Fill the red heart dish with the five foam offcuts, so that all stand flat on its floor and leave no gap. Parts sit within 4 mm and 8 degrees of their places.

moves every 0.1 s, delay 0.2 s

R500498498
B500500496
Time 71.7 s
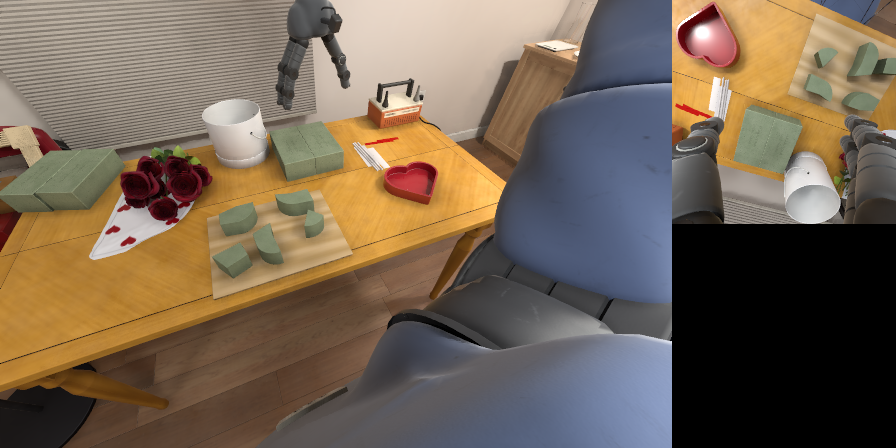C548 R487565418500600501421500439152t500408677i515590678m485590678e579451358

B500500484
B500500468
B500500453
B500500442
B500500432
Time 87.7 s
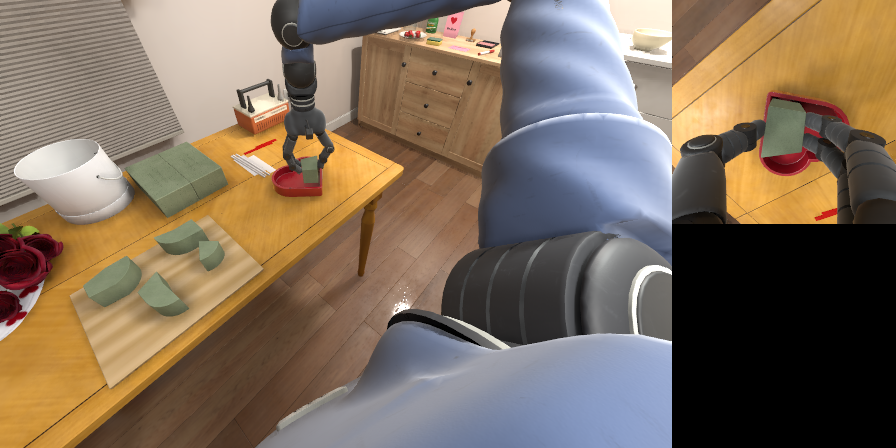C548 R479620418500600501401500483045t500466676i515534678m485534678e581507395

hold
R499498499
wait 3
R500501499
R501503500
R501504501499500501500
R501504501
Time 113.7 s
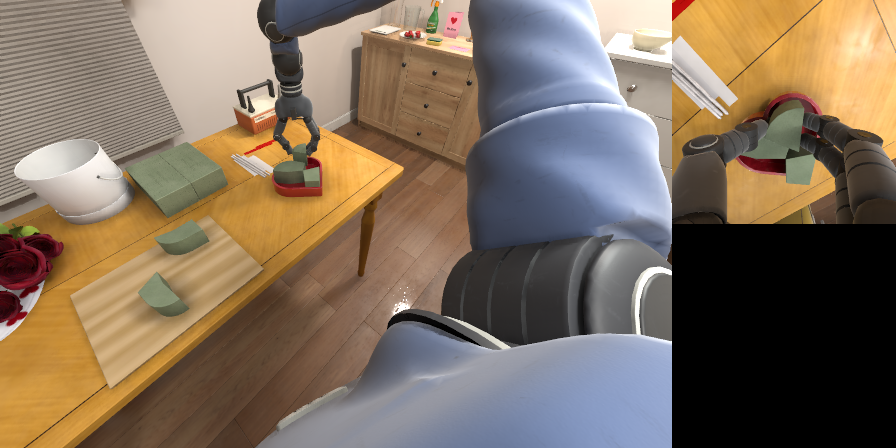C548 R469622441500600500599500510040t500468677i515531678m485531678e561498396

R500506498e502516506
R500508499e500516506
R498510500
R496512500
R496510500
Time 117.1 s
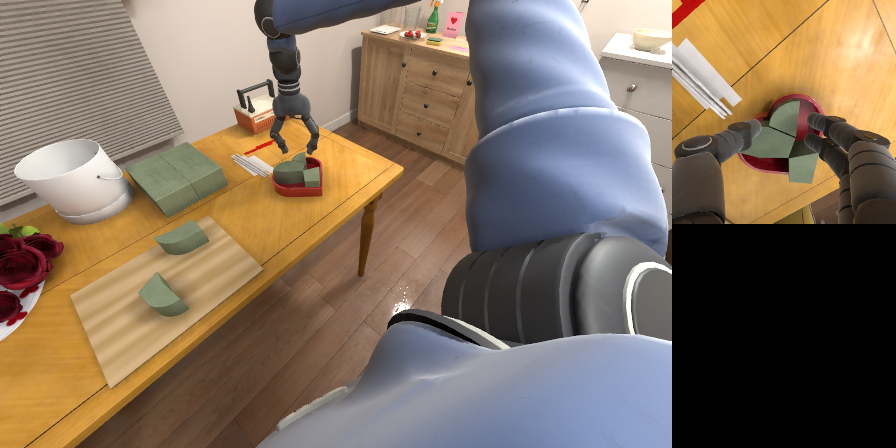C548 R467621442500600500599500510059t500458677i515540679m485540679e562503398

Rt500480496m500524496
Rt500490497
Rt500494498i500504499
Rt500497499
R498498496t500509500i500491500m500492500
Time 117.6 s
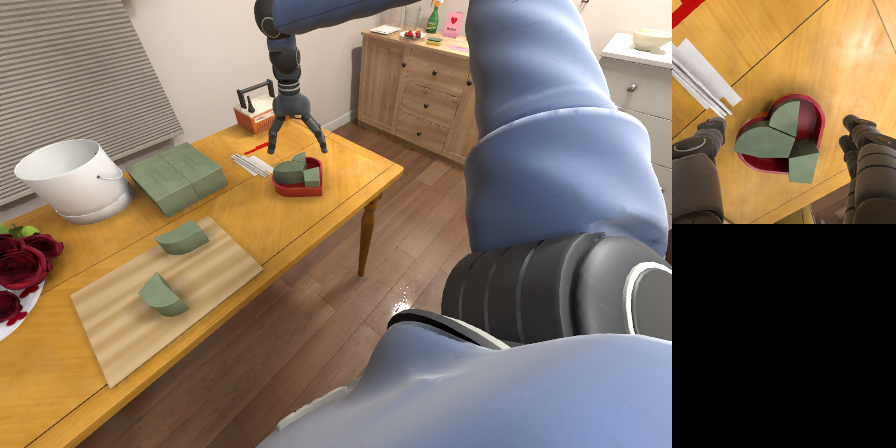C548 R467621442500600500599500510152t500410677i515589678m485590678e562503398

R495498491500499500500t500513500i500488500m500488500
R490498481500497500500t500512500i500489500m500489500
R485498469500494500500t500509499i500490499m500490499e492498500
R478497456500492500500t500507500i500489500m500489500e489494499
R473496447500491500500t500506500i500489500m500489500e485494499
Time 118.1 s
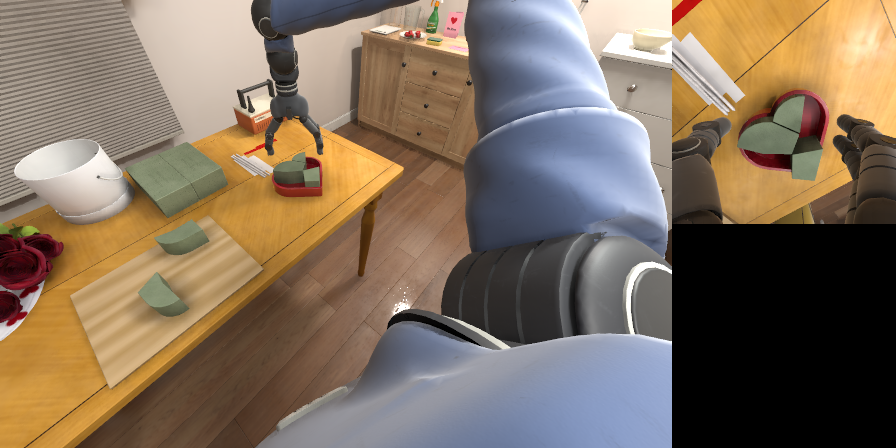C548 R465620438500600500599500512137t500419677i515579678m485579679e561503398

R470497442500490500500t500506500i500488500m500489500e481494500
R469498440499489500500t500507500i500489500m500489500e477495500
R470497440499489500500t500508500i500489500m500489500e475495500
R469497439499489500500t500508500i500488500m500489500e472495499
R469497440499489500500t500509500i500488500m500489500e469494498
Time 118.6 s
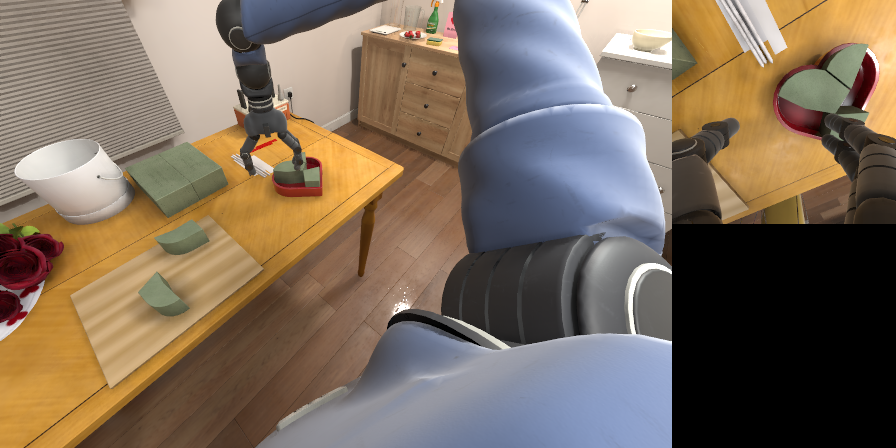C548 R451620412500600501596499529109t500430677i515561678m485562678e553498397

R469497441499489500500t500509500i500488495m500488496e467495498
R469497441499489501500t500509500i500489490m500488491e465495497
R469497440499489501500t500509500i500494493m500495495e462494495
R470497440499489500500t500509499i500498495m500497494e459495493
R469497440499489500500t500511492e456496491
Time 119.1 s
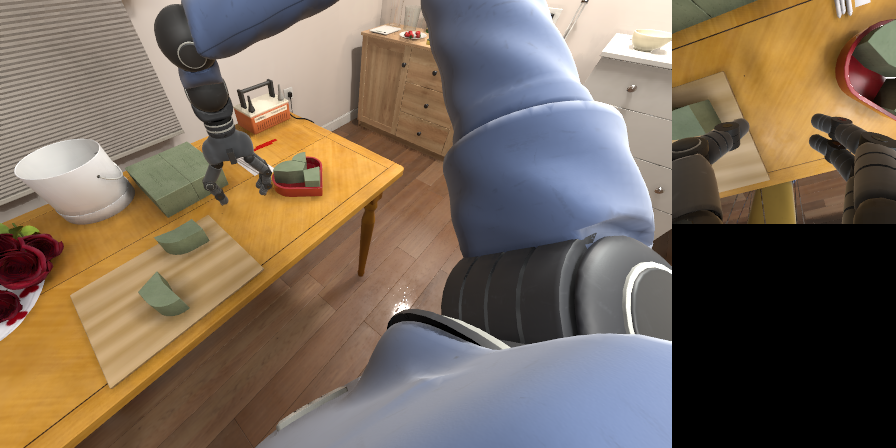C548 R437619384500600501589499545080t500442677i515544675m485546676e535493395

R468498440499489500500t500504498i500499499m500498499e455496490
R469498440499489501500t500503502i500497499m500496499e454496488
R470498441499490501500t500503496i500500499m500500499e453497485
R469497441500490500500t500504498i500499500m500499500
R470497442500489500500t500505497i500498500m500498500
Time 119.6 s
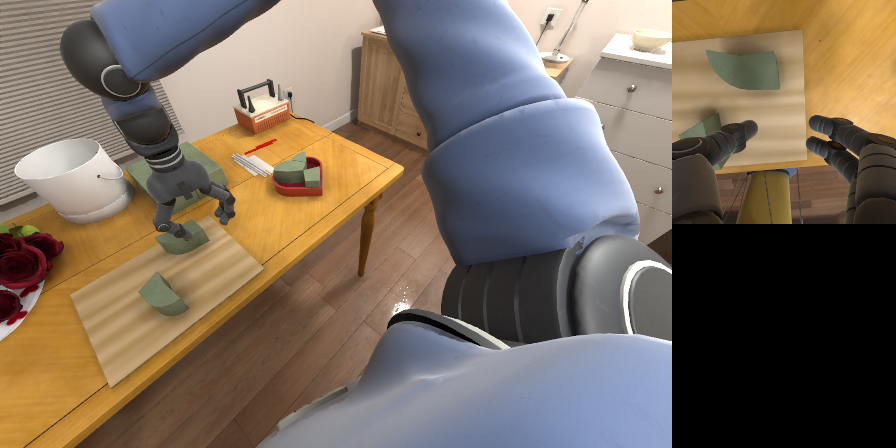C548 R419618350500600501577500564062t500454674i515539668m485539669e511489389

R471497443499489501500t500500497i500501501m500501500
R475501452499491501500i500502500e462502483
R482507464499494500500t500498497i500502500e468504486
R489511478499496500500t500500498
R496514491
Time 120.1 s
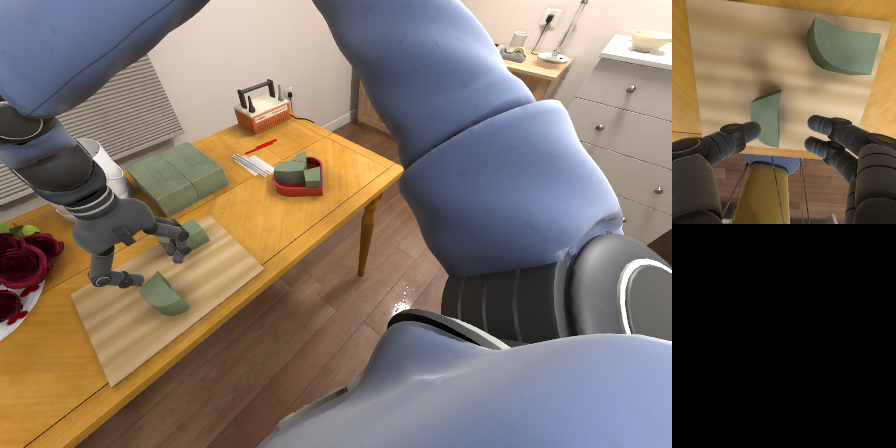C548 R405617321500600501564500577057t500459669i515539668m485539669e485487378

R500511498
R500505499
hold
hold
hold
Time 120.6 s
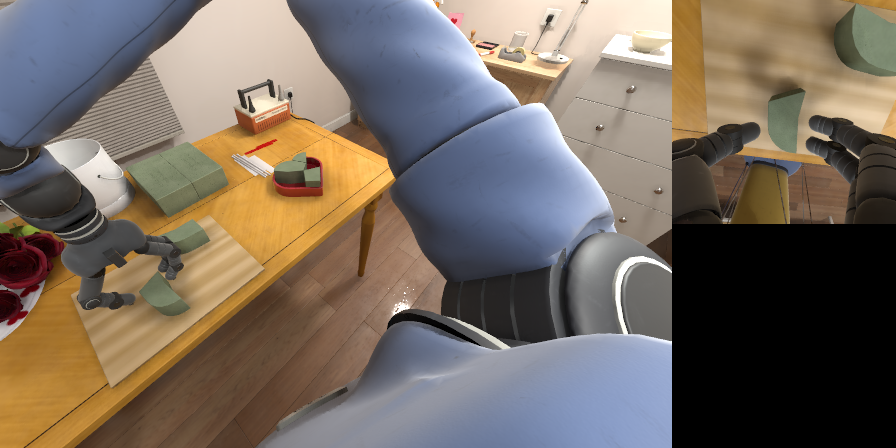C548 R402623315500600500561500579058t500459667i515540668m485540668e479490376

R500503499
R500507499
R499513499
R499517499501500501500
R499515498
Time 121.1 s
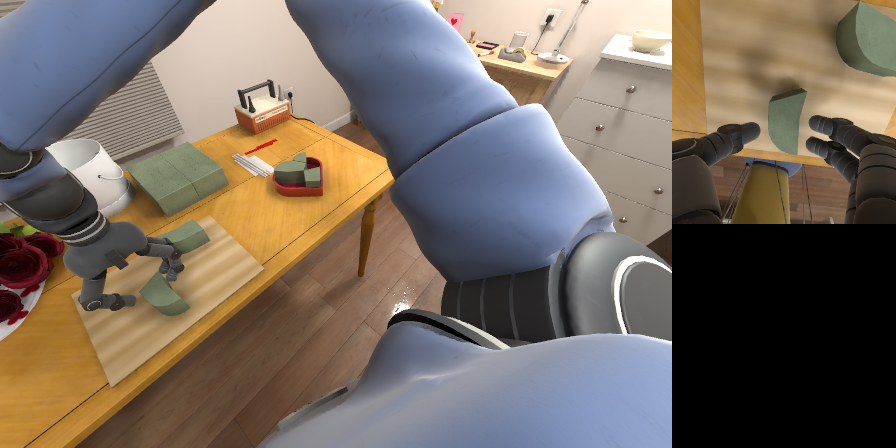C548 R402625315500600500561500579058t500459667i515540668m485540668e478492377

R500510498
hold
hold
R500499499
Rt500504494i500495492m500495492
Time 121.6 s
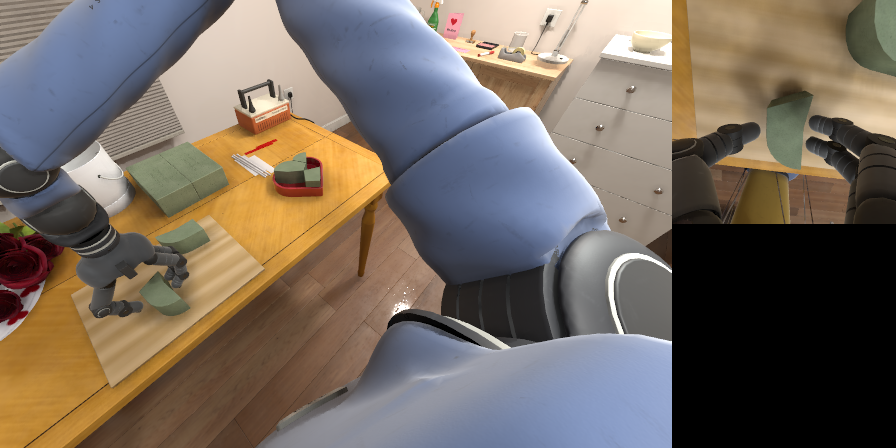C548 R402631315499600500561500579058t500459667i515540668m485540668e476496377

Rt500504493
Ri500496494m500496494
R500499499t500501497i500496498m500496498
Rt500501498i500496499m500496499
Rt500502499
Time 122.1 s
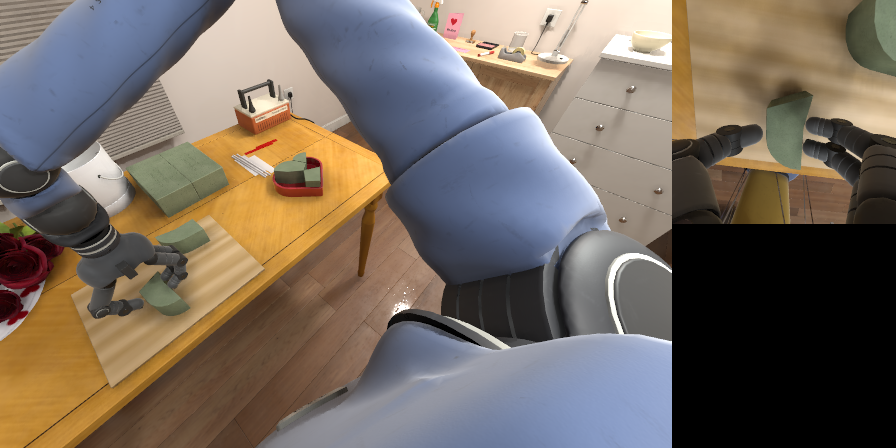C548 R402631315499600500561500579049t500463661i515535661m485534661e476496377

Rt500503500i500495500m500495500
Rt500504500i500495500m500495500
Ri500495500m500495500
Ri500499500m500499500
Rt500504499i500499499m500499499
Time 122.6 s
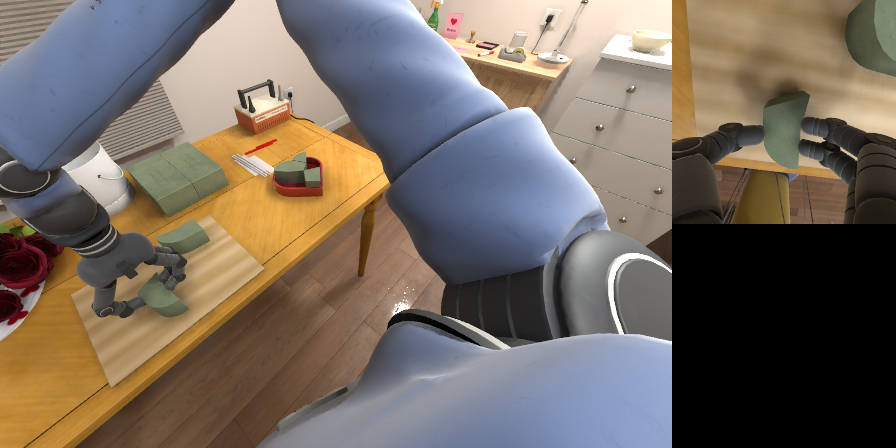C548 R402631315499600500561500579039t500466659i515528660m485528660e476496377

Rt500506498i500497498m500498498
R500496499
R500489499i500496498m500496499
R500478499
R500468499e512479496
R500466498
R499473498
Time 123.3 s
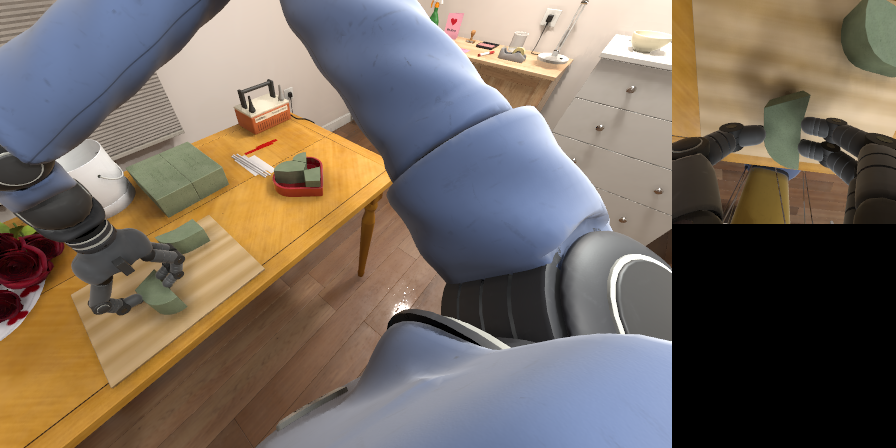C548 R402627315499600500561500579039t500467659i515529660m485528660e478493377

R499484499
hold
hold
hold
hold
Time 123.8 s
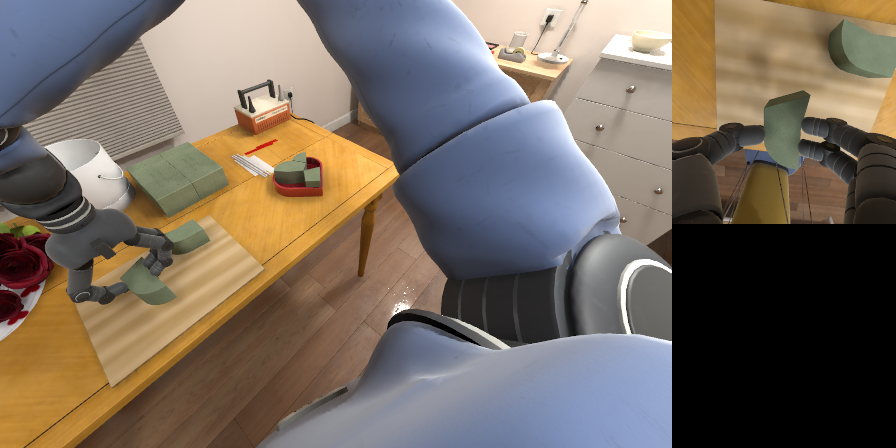C548 R401616315499600501561500579039t500467659i515529660m485528660e481486375

hold
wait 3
R503498503500504500500
R506496507500508500500
R511493516500516500500
R515490523500523500500
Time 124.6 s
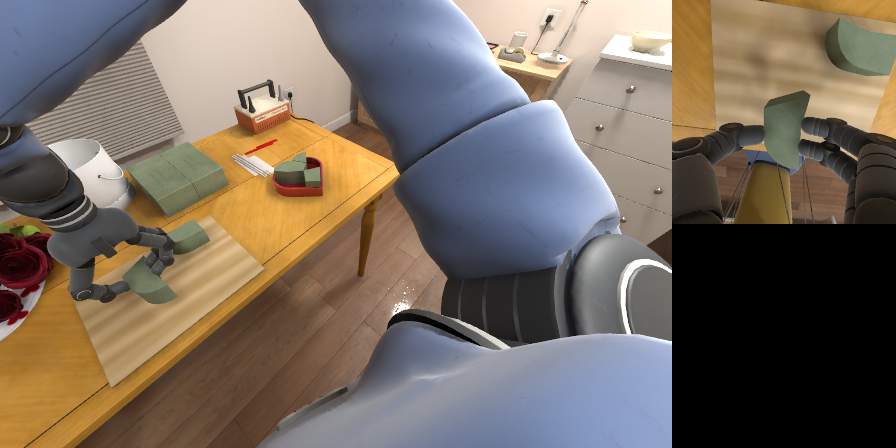C548 R402616317499600500564500577039t500467659i515529660m485528660e482486376

R521490532500531500500e536502518
R525491537500536500500e542504520
R527494540500539500500e544508521
R526497540500539500500e542510520
R526499541500539500500e541511518
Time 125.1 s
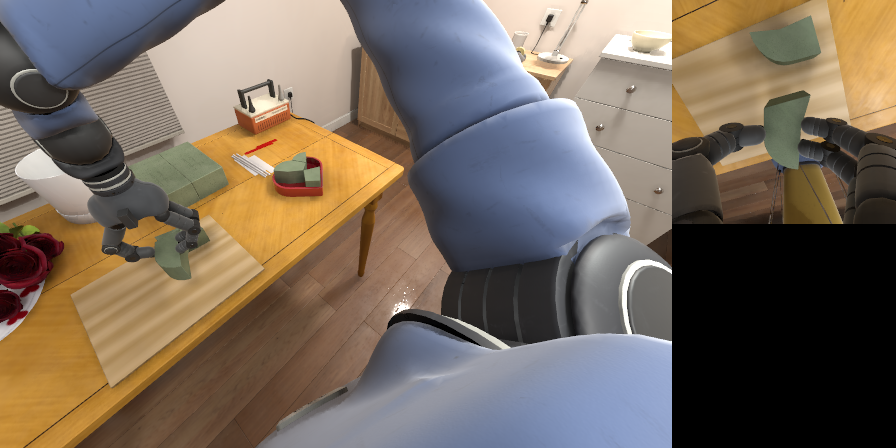C548 R413611332498600500594502535039t500467659i515529660m485528660e498487384

R527499541500540499500e542511516
R527499540500540499500e541512515
R526498540501539500500e540512513
R526499541501539500500e539498505
R527500541501539499500e537494501
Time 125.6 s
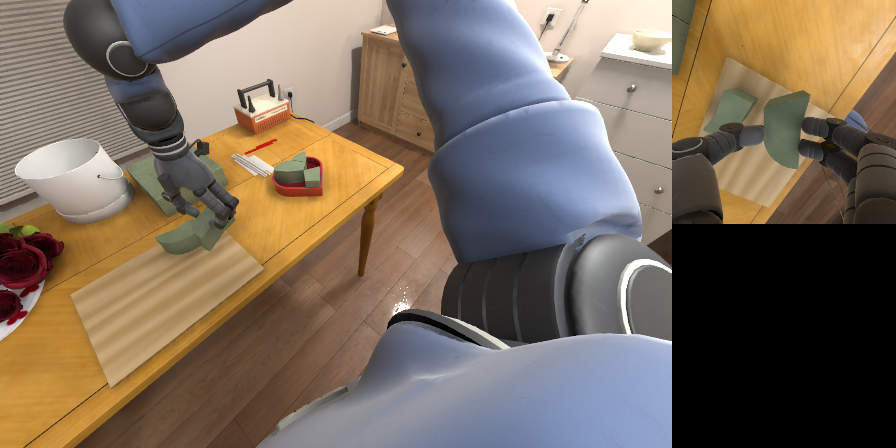C548 R425611352499600499595501470039t500467659i515529660m485528660e521492393

R527497540500540499500e538501503
R527498541500540500500e539510506
R527499542501539500500e538512506
R527499541501539500500e535513505
R527499540501540499500e533514505
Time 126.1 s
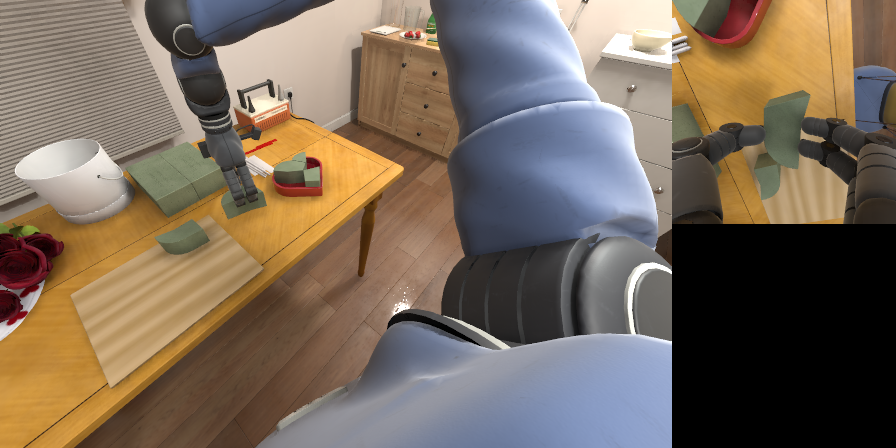C548 R440611377498600500545501411039t500467659i515529660m485528660e542493396

R526498540500540500500e531510502
R527499541500539500500e528498496
R527498541501539500500e525496495
R527497541501540499500
R527498541501540499500
